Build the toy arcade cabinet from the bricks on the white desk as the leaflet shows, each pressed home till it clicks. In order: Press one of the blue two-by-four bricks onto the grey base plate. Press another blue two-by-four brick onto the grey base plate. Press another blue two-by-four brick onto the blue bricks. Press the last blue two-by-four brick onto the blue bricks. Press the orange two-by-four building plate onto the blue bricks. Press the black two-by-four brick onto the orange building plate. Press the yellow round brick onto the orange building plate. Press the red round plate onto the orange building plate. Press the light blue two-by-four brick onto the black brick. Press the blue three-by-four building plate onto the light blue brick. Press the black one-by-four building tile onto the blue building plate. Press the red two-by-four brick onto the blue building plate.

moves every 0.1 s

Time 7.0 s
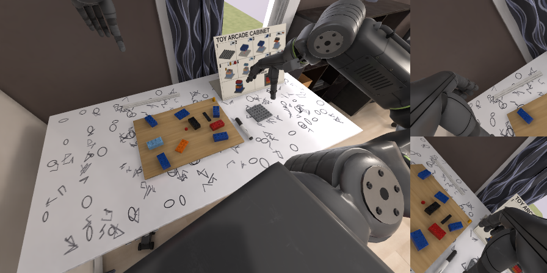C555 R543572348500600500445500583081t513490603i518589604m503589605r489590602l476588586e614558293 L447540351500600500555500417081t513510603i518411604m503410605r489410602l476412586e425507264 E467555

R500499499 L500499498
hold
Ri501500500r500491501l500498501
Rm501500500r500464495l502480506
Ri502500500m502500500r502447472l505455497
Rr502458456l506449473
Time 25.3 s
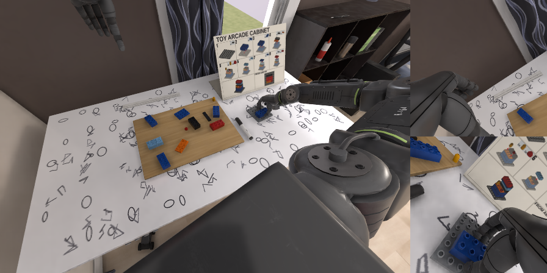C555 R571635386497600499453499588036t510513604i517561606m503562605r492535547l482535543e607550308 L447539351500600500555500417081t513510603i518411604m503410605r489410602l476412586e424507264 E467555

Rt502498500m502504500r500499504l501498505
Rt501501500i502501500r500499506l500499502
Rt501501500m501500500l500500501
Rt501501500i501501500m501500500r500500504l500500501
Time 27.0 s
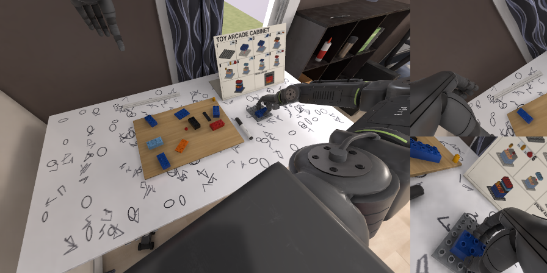C555 R571635386497600499453499588025t513520604i519558605m504558605r492534552l482533547e607550308 L447539351500600500555500417081t513510603i518411604m503410605r489410602l476412586e424507264 E467555

hold
Rr500500498l500501498
R500500498
R500502498i494478492m500480491r499500498l500501498
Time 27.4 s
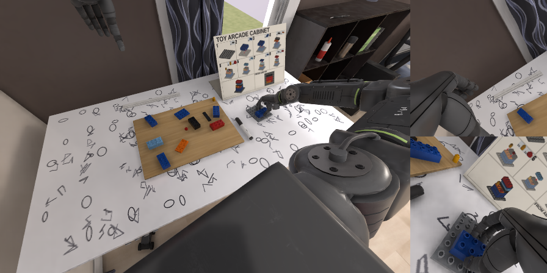C555 R571635386497600499453499588025t513519604i523557605m505558605r492534549l482534544e607550308 L447539351500600500555500417081t513510603i518411604m503410605r489410602l476412586e424507264 E467555

R500504499
R500506499
R500508499r500501499l500501499
R500510499
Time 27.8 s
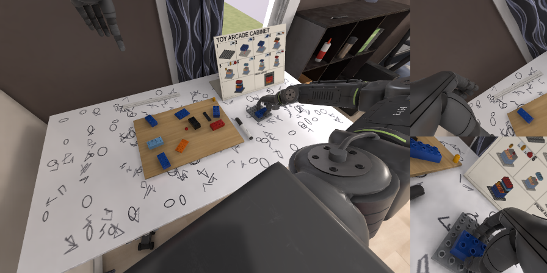C555 R571635387497600499453499588025t512520604i519557605m506558605r491534548l482534543e607551309 L447539351500600500555500417081t513510603i518411604m503410605r489410602l476412586e425507265 E467555

R500511499
R499511499
hold
Rr500501499
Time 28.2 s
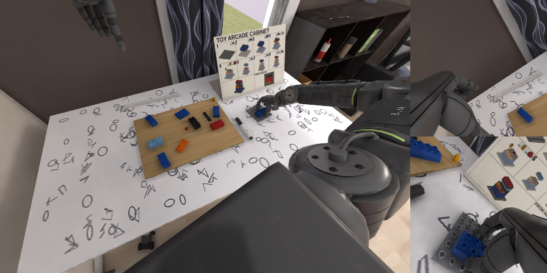C554 R571636387497600500453499588025t512519604i519556605m506557604r492535547l482535543e606551310 L447539351500600500555500417081t513510603i518411604m503410605r489410602l476412586e425507266 E467555

R500510498
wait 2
R500507498
R501505498
R501502499
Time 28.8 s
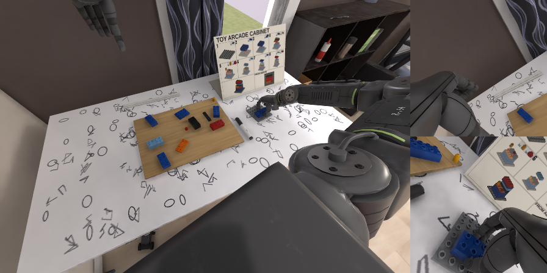C555 R571636387497600500453499588025t512519604i518556605m506557604r492535547l482535542e606551310 L447539351500600500555500417081t513510603i518411604m503410605r489410602l476412586e425507265 E467555

R501501498
R500501498
R500501498
hold
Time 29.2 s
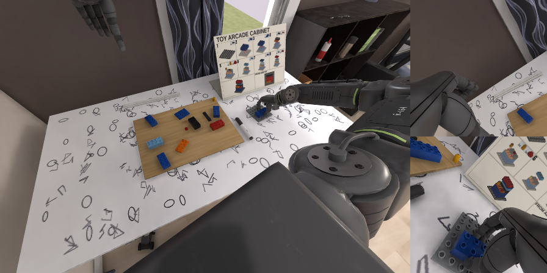C555 R571635386497600499453499588025t512519604i518556605m506557604r492535547l482535542e606551309 L447539351500600500555500417081t513510603i518411604m503410605r489410602l476412586e425507264 E467555

hold
R500501499t502522494i500489497m499490497
R500499499t500499500i500499500m500499500
R501496499i500501500m500501500
R501492499t500499500i499502500m500501500
R501488500501497498500t500499500i499502500m500502500
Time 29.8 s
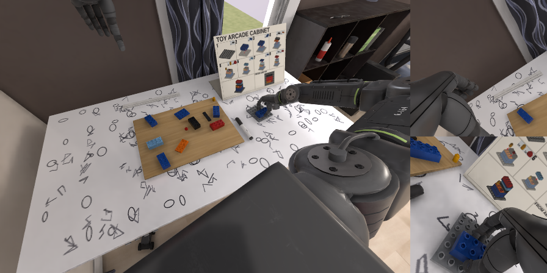C555 R571635386497600499453499588030t512515604i519558606m506559604r492535547l482535542e607550308 L447539351500600500555500417081t513510603i518411604m503410605r489410602l476412586e425507264 E467555

R502485501501494497500i499503500m500502500
R505485503501494497500t501494500i500507500m500508500r500500502l500499503
R508488504t501496500i501507500m499507501r500499503
R507492503t501498500m499504501r500498506l500498505
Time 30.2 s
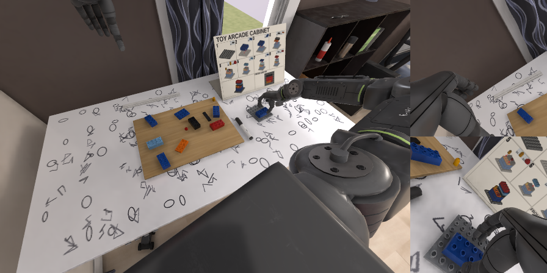C555 R573630387500600500448500585041t512511605i518564606m506565605r492535549l482534545e607549307 L447539351500600500555500417081t513510603i518411604m503410605r489410602l476412586e425507264 E467555

Rt500501500i501501500r500499505l500499503
Rt500501500r500500503l500500503
Rr500500502
Rr500500502l501500502
Rr500500502
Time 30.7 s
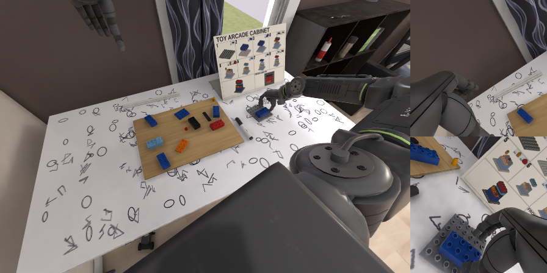C555 R574630388500600500448500585041t512512605i519566606m505566606r492534555l482533549e607549307 L447539351500600500555500417081t513510603i518411604m503410605r489410602l476412586e424507264 E467555

R501499500t500505500i501494500m500494500
R503500501
R503500501t500505500i500494500m500494500
Rt500505500i500493500m500494500
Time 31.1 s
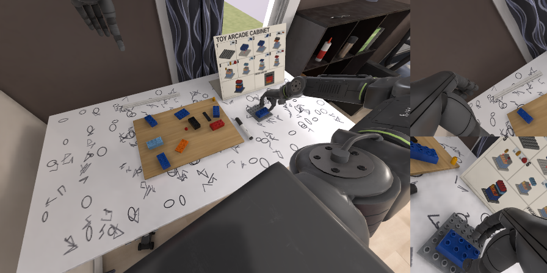C555 R574630388500600500448500585031t513517605i520560606m505560606r492534555l482533550e607550307 L447539351500600500555500417081t513510603i518411604m503410605r489410602l476412586e424507264 E467555

Rt500504500i500493500m500494500
R500499499t500504500i500493500m500494500
Rt500505500i500493500m500494500
Rt500505500i500493500m500494500
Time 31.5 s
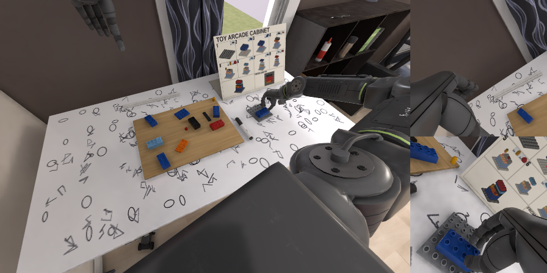C555 R575630389500600500448500585015t513523605i520550606m505552606r492534555l482533550e607550307 L447539351500600500555500417081t513510603i518411604m503410605r489410602l476412586e424507264 E467555

Rt500505500i500493500m500494500
Rt500505500i500493500m500494500
Rt500505500m500494500
Rt500505500m500495499
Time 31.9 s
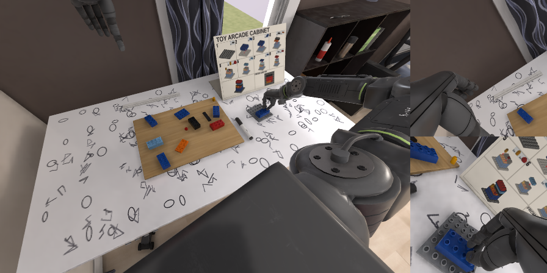C555 R575630389500600500448500585002t513529605i520541605m506544606r492534555l482533550e607550307 L447539351500600500555500417081t513510603i518411604m503410605r489410602l476412586e424507264 E467555

R499500499t500506500
R499501499t500506500i500501500
R499502498t500506500
R500502498t501510496i499497499m499495498r500500499
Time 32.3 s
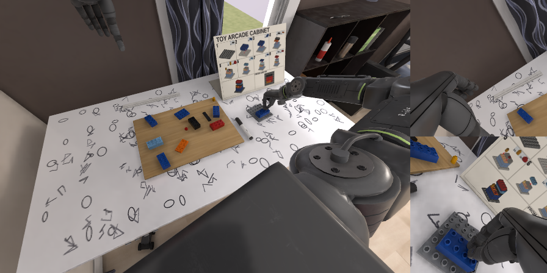C555 R574631389500600500448500585000t512533605i520540605m505542605r492534555l482533550e607550308 L447539351500600500555500417081t513510603i518411604m503410605r489410602l476412586e424507264 E467555

R500502498t502517493i498494497m499492496r500500498l500500498
R500502499t503523489i497491496m499490495r500500497
R500503499t506537474i494481489m498483488l500500498
R500505499m498483488r500500498l500500498
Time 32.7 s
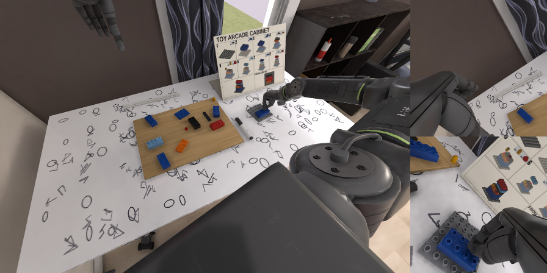C555 R574631389500600500448500585000t512539603i519540605m504539604r492534553l482533548e607550308 L447539351500600500555500417081t513510603i518411604m503410605r489410602l476412586e425507264 E467555

R500507499t507533476r500500498
R500509498t506531478i495483490r500500498l501501498
R500511497r500500498
R501513497r500500498l500500498
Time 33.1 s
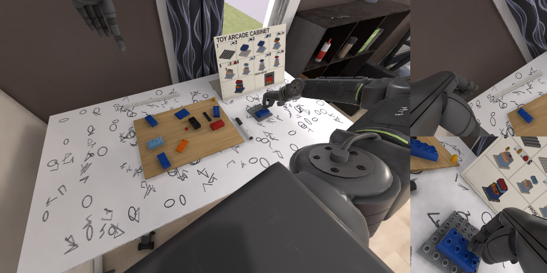C555 R575632390500600501448499585000t512541602i519538604m505539604r492534550l483534545e607551309 L448539351500600500555500417081t513510603i518411604m503410605r489410602l476412586e425507265 E467555

R500512497r500500498l500500498
Ri495485491r500501498
Rl500501499
Rl500501499
Rr499501499
hold
R501509496
R501506497r500501499
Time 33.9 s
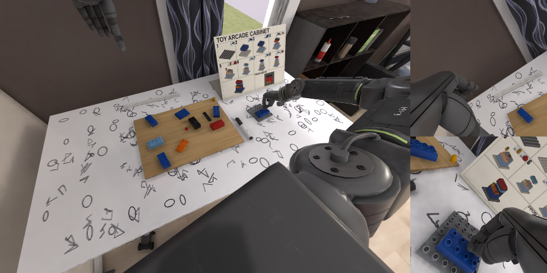C555 R575632390499600501448499586000t512541602i519537604m505539604r491535547l482535543e607551310 L448539351500600500555500417081t513510603i518411604m503410605r489410602l476412586e425507265 E467555

R501503497
R500499497
R500496497
R500492497m498484489
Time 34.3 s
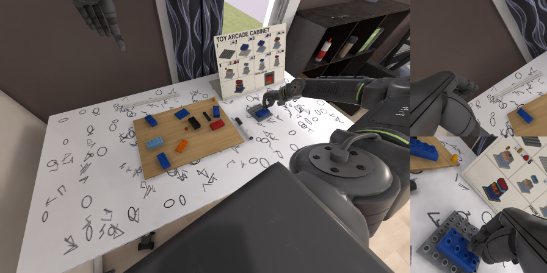C555 R575632389500600500448500585000t513541602i519538604m505539604r491536547l482535543e607550308 L448539351500600500555500417081t513510603i518411604m503410605r489410602l476412586e425507264 E467555

R500490497t506530479i495485491
hold
hold
Rt506531478
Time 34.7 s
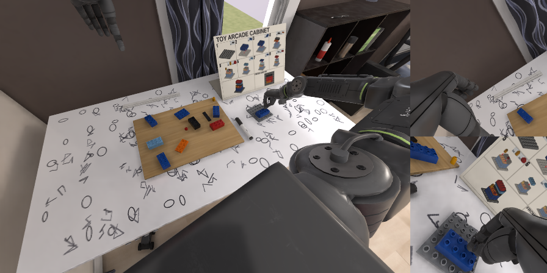C555 R575629388500600500448500585000t513541602i519538604m505539604r491536547l482535543e607549307 L447539351500600500555500417081t513510603i518411604m503410605r489410602l476412586e425507264 E467555

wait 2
Rt506530478
hold
R499497499t505526483i496488493m499488491r500500501
R499492499t501503499i501508502m500508501r500498502l500500502
R497487500t500468505i502534504m501535503r500499504l501498506
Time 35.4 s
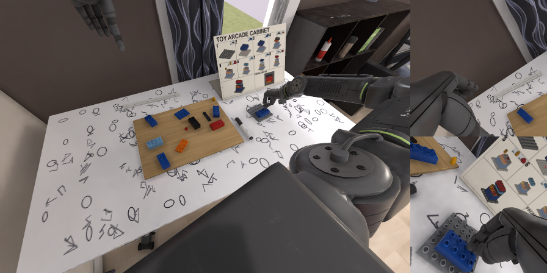C555 R575629388500600500448500585000t513541602i520540605m505541604r492535548l482535543e607549307 L447539351500600500555500417081t513510603i518411604m503410605r489410602l476412586e424507264 E467555

R493481500500502500500t500455503i503542501m501540503r500499507l500499504
R483480500500504500500t500456501i500531500m500535500
R469482499500508500500i498518497r500499504l500500501
R456488499500511500500m500507498r500500502
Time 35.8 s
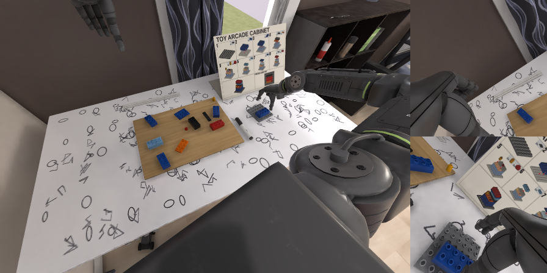C555 R570623389500600500451500587075t513496605i521582606m505583606r492534555l482534548e608548306 L447539351500600500555500417081t513510603i518411604m503410605r489410602l476412586e424507264 E467555

R447494498500515500500r500500501l500500501
R443498498500518500500l500500501
R443498498501521500500l500500501
R442497498501522500500
